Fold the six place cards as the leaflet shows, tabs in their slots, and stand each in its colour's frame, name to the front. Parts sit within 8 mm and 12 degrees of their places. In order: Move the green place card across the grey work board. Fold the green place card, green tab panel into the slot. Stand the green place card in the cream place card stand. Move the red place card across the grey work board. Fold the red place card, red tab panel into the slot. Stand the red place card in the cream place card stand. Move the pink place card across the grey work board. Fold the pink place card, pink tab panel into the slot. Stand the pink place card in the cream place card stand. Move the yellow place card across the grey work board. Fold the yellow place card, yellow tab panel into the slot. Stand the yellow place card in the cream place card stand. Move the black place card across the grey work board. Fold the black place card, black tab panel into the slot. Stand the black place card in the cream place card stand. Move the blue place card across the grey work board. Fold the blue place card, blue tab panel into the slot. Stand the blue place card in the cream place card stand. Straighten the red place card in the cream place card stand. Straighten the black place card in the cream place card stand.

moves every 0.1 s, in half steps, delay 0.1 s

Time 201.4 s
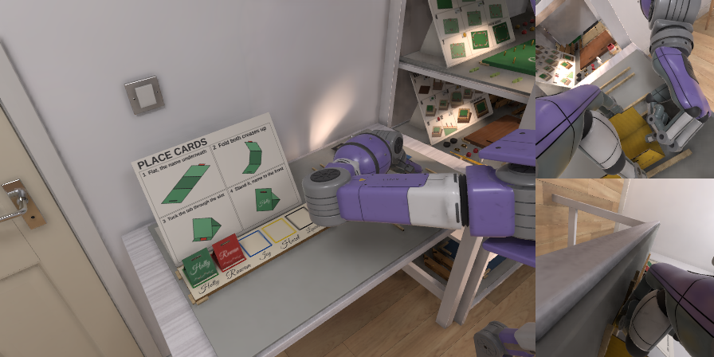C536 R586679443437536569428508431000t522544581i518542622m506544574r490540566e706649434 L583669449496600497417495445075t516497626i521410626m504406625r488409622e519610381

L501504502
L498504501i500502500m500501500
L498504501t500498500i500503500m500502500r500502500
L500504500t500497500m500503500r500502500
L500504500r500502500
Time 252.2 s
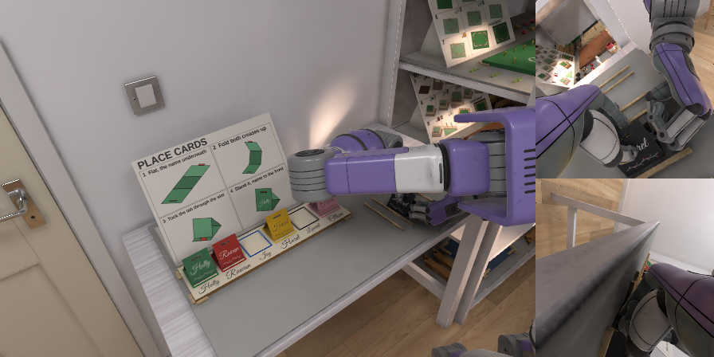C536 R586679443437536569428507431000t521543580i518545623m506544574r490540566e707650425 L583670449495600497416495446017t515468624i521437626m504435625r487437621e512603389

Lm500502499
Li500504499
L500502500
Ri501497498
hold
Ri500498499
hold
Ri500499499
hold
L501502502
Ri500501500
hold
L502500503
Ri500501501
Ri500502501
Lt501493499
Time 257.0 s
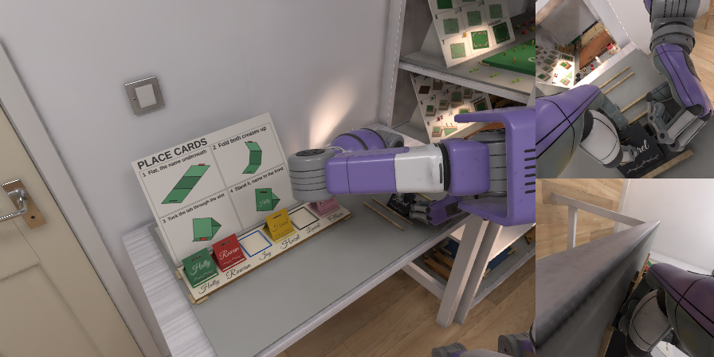C536 R587679443437536569428507431000t522544581i517548624m506544574r490540566e707650425 L584670449495600497416495446015t515469624i521441625m504439625r487443622e512603390

R500502500i499502500 Lt501493498
R500498500i499504501
R500496497i500497499
R502494496i501495499
R506494491i500499500 Li500503500m500501500r500502499
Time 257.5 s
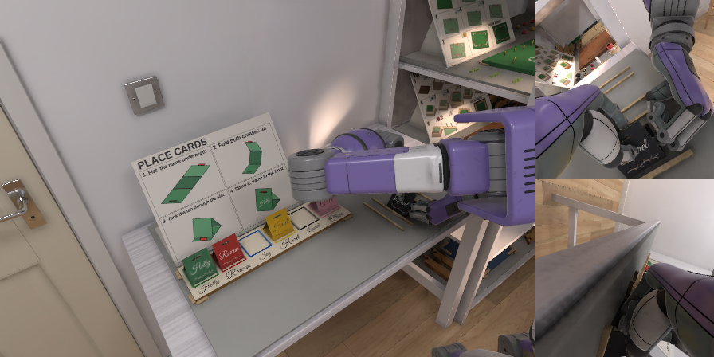C536 R587678443438537569428507431000t522544581i517550624m506544574r490540566e707650425 L584670449495600497416495446014t516469624i521440625m504439625r488442622e512603390

R509492489i500500501
R515492487 Li500504499
R522490490 Lt499493499m500502500
R529486499
R537484511
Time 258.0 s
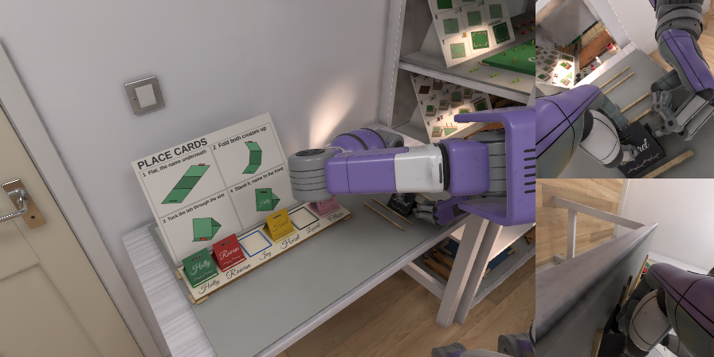C536 R590676440438537569428508431000t522544581i517548624m506544574r490540566e711649423 L584670449496600497416495446014t516469624i521440625m504439625r488443621e512603390

R543480519499502498500 L499500498
R545478527496504498500 L497494500
R545480537492506496500 L497486500t500493498m500502498
R544480545489508495500 L500478500m500503498r499500500
R542482546488508494500 L498474501499498498500t500498499i500502500m500501500r500499500
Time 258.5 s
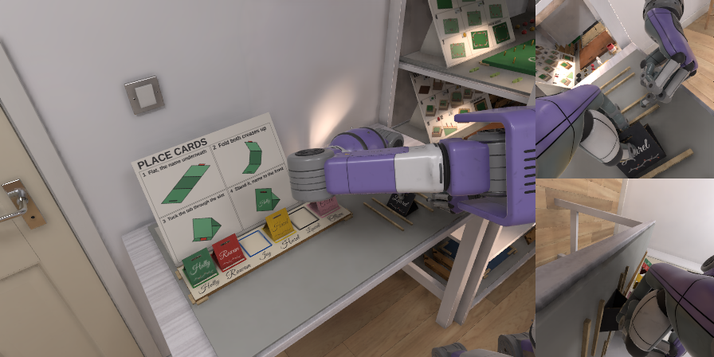C536 R602671446440540570426507433000t522544581i517547624m506544574r490540566e721641426 L583668449495600497416495446009t515465624i521442625m504441625r488444621e512602389

R539484546488508494500 L492470499499494498500i500499500m500499501r500496500
R536486548491508494500 L477464494500488500500m500499501
R534488552492506496500 L462458490500480500500t500504502i500496501m500498501r500497501
R529492553 L452462487498476501500i500497501
R528496558 L446466489498472501500t500503501r500499500
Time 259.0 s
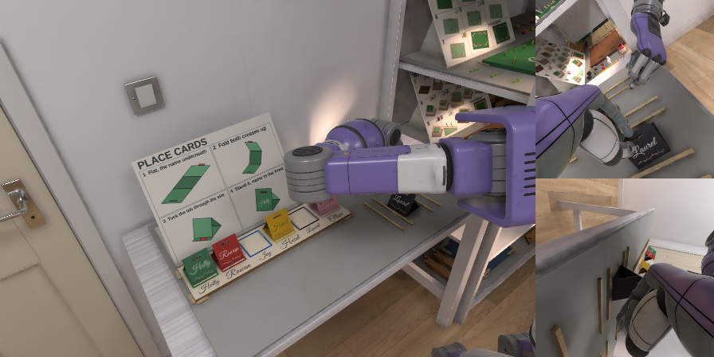C536 R612667457447549569422505437000t522544581i517547624m506544574r490540566e728627433 L580660448496600497420495440006t515463623i521442624m504441625r488441621e510598383

R526498555 L447472493500470500500
R522496548 L446478496500470500500
R514496534 L445478494500470500500
R507498520 L442478494500468500500
R502500506 L442480494500468500500e504488453
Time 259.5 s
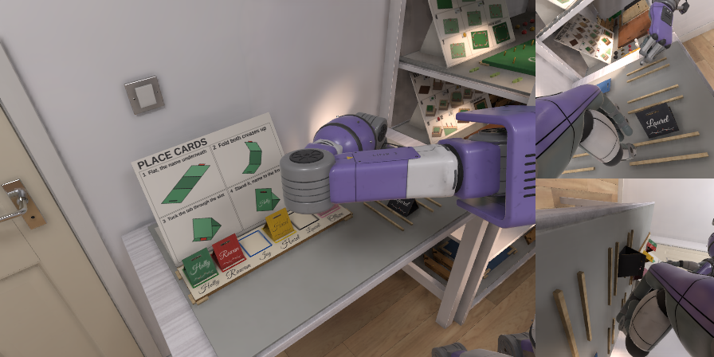C536 R619666472447550569422504438000t522544581i517547624m506544574r490540566e730613439 L564652446497600496442495419012t515467624i521440625m504440626r488439621e508591369

L448482495500472500500
L471490496500484500500
hold
hold
hold
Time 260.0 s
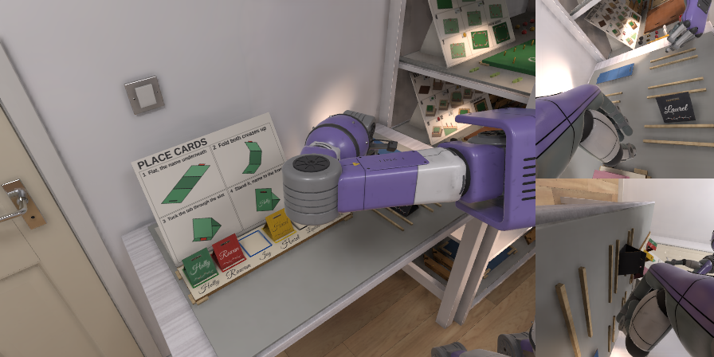C536 R619666473448550569422504438000t522544581i517547624m506544574r490540566e730612440 L554648445498600495458495409012t515467624i521440625m504440626r488439621e509589360

hold
R500500500
L502500499
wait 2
L494498499500498500500
L474490498500486500500
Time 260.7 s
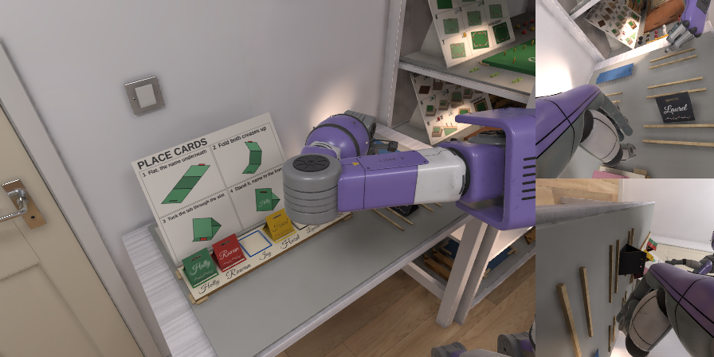C536 R619666473448550569422504438000t522544581i517547624m506544574r490540566e730612440 L554648445498600495458495409012t515467624i521440625m504440626r488439621e509589360

L453482496500474500500
L447484493500470500500e506494467
L448488492500468500500
L449494494501468502500
L451500493501468502500
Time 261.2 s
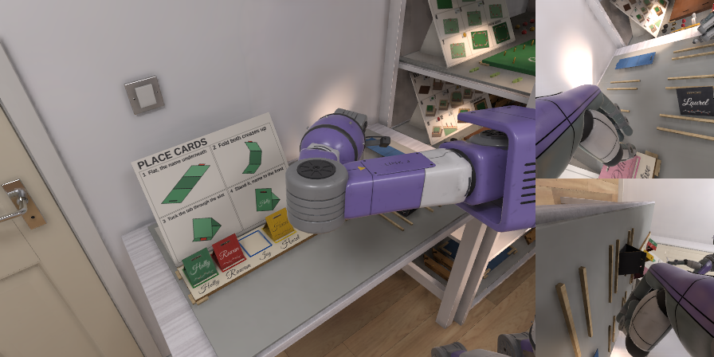C536 R619666473448550569422504438000t522544581i517547624m506544574r490540566e730612440 L543644443499600495479495402012t515467624i521440625m504440626r488439621e510587353

L449502494501468502500
L451504495501470502500
L452506497502470499500
L452508494502468499500
L454506493501468502500e504504488
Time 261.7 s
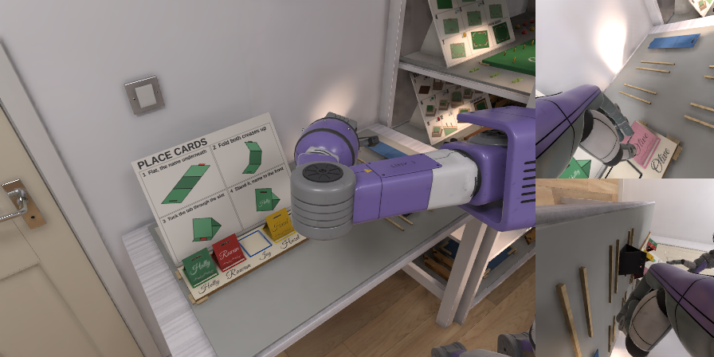C536 R619666473448550569422504438000t522544581i517547624m506544574r490540566e730612440 L529645442500600496509496400012t515467624i521440625m504440626r488439621e512585348

L453504492501468502500
L451502493501468502500
L451502493501470502500
L455504495501470502500
L459508494500472500500
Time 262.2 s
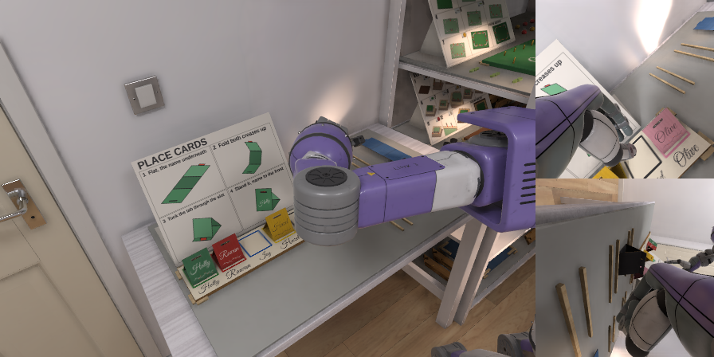C536 R619666473448550569422504438000t522544581i517547624m506544574r490540566e730612440 L516646440501600498538497407012t515467624i521440625m504440626r488439621e513585345

L470520499502480499500
L480534502501488502500
L489544505501494502500
L495548506
L496542505
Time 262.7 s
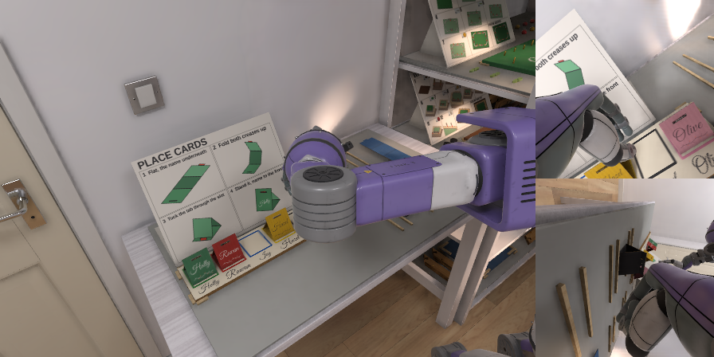C536 R619666473448550569422504438000t522544581i517547624m506544574r490540566e730612440 L509652440501600498552498415012t515467624i521440625m504440626r488439621e512585347

L497534502
L498530501
L500526500
L500518503
L500510503
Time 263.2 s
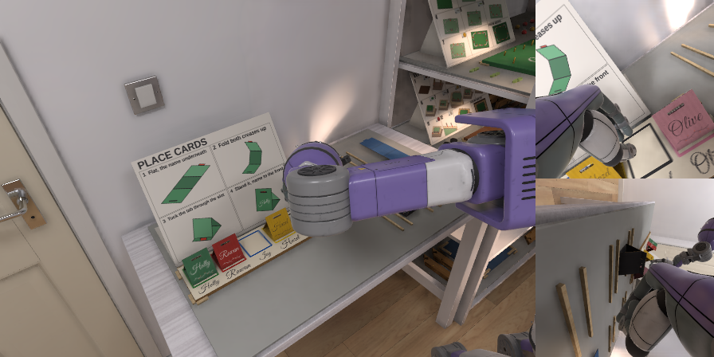C536 R619666473448550569422504438000t522544581i517547624m506544574r490540566e730612440 L508663441501600499553498415012t515467624i521440625m504440626r488439621e511587351

hold
hold
hold
L500496500t500501500i500499500m500499500r500499500
L502488499t500503500i500497500m500497500r500497500
L503474498t500504500i500496500m500496500r500496500
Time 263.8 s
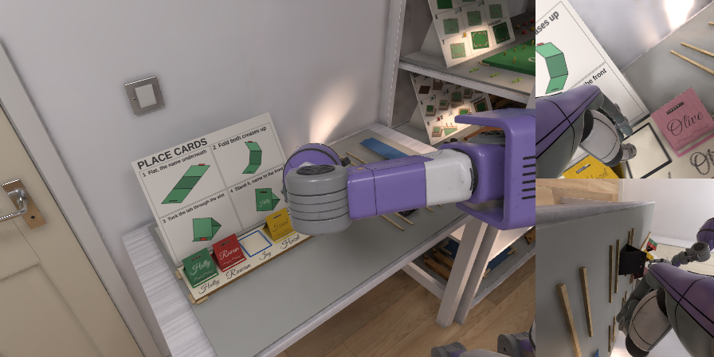C536 R619666473448550569422504438000t522544581i517547624m506544574r490540566e730612440 L508663441501600499553498415013t515467624i521439625m504439626r488439621e511587351

L505462497t500502500i500498500m500498500r500498500
L513462498500508500500t500505500i500495500m500495500r500495500e504500485
L527470501497516500500t500502500i500498500m500498500r500498500
L538478503497522500500t500506500i500494500m500494500r500494500
L548490503497528500500t500502500i500498500m500498500r500498500
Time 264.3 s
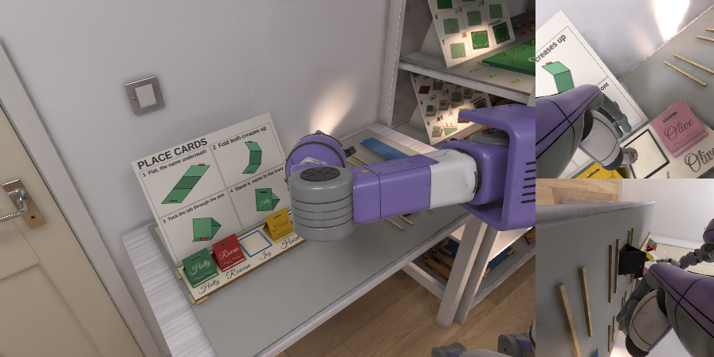C536 R619666473448550569422504438000t522544581i517547624m506544574r490540566e730612440 L511655441501600499548498412024t515472624i521434625m504434626r488433621e512586348

L552490505499532498500t500506500i500495500m500495500r500495500
L556490503499534498500t500502500i500498500m500498500r500498500
L553490499499532498500t500506500i500495500m500495500r500495500
L555490498497532500500t500502500i500498500m500498500r500498500
L552488498497532500500t500505500i500495500m500495500r500495500
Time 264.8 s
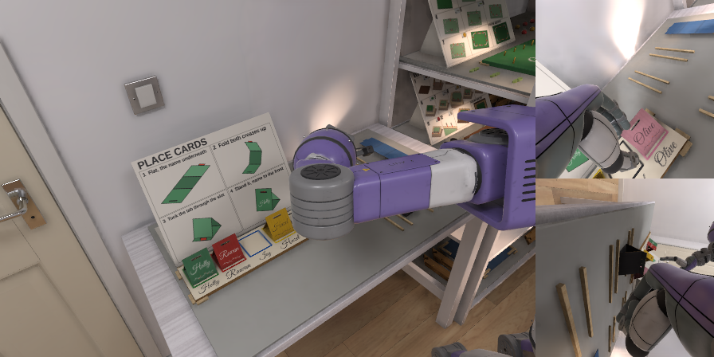C536 R619666473448550569422504438000t522544581i517547624m506544574r490540566e730612440 L525652441501600497520497402034t515478624i521429625m504429626r487428621e512585348

L552490501499532498500t501502500i500498500m500498500r500498500
L554494504499532498500t501504500i500496500m500496500r500496500
L557498509499532498500
L561502511499532498500t500502500
L561504511500532500500
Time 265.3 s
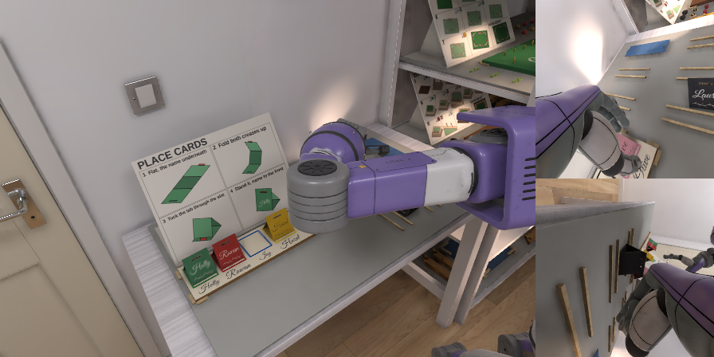C536 R619666473448550569422504438000t522544581i517547624m506544574r490540566e730612440 L542650442499600495487495401045t515483624i521423625m504423626r487422621e511586352

L560506509500532500500
L560506509500532500500
L560506509500534500500
L562506508499534498500
L565506509499532498500
